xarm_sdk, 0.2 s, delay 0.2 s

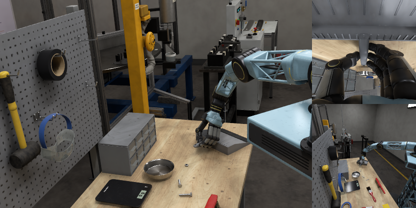R 890 -54 955, -8 50 -86, -99 -16 0, 16, tips 0 -21 175, 30 17 177, 0 18 178, -30 19 178. Camera -595 848 1883, 85 -37 -37, -43 -90 -8
arm.set_servo_cartesian([890.3, -53.8, 955.4, 179.8, 30.5, -80.9])
arm.set_gripper_position(88)
arm.move_thumb(0.0, -20.8, 175.1)
arm.move_index(30.3, 16.6, 177.0)
arm.move_middle(0.0, 18.2, 177.6)
arm.move_ring(-30.3, 19.5, 178.5)

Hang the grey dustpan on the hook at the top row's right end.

arm.set_servo_cartesian([872.5, -48.3, 961.7, 180.0, 43.5, -87.8])
arm.set_gripper_position(5)
arm.move_thumb(0.0, 6.3, 162.1)
arm.move_index(30.3, 4.8, 173.3)
arm.move_middle(0.0, 2.9, 172.1)
arm.move_ring(-30.3, 1.4, 171.4)
